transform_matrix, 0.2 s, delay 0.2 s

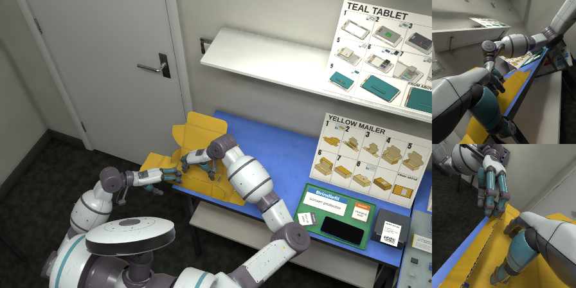R 727 58 822, 1 1 -100, 4 100 1, 104, tips 21 -5 154, 30 121 154, 6 120 154. L 615 148 840, 32 -43 -84, -50 68 -54, 87, tips 21 -5 153, 30 -110 155, 4 -114 155. Base. Camera -277 -493 2487, 56 25 -79, 34 -94 -6
right matrix: -0.999 0.042 0.005 0.727 0.042 0.999 0.014 0.058 -0.005 0.015 -1.000 0.822; gripper: 0.104; thumb: 0.021 -0.005 0.154; index: 0.030 0.121 0.154; middle: 0.006 0.120 0.154
left matrix: -0.804 -0.499 0.323 0.615 -0.594 0.681 -0.428 0.148 -0.006 -0.536 -0.844 0.840; gripper: 0.087; thumb: 0.021 -0.005 0.153; index: 0.030 -0.110 0.155; middle: 0.004 -0.114 0.155
base: 0.000 0.000 0.000

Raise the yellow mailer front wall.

right matrix: -0.999 0.043 -0.001 0.728 0.043 0.999 0.010 0.057 0.001 0.010 -1.000 0.814; gripper: 0.090; thumb: 0.023 0.000 0.155; index: 0.030 0.120 0.154; middle: 0.007 0.116 0.155
left matrix: -0.805 -0.448 0.389 0.598 -0.593 0.607 -0.529 0.158 0.001 -0.656 -0.754 0.828; gripper: 0.086; middle: 0.005 -0.112 0.155
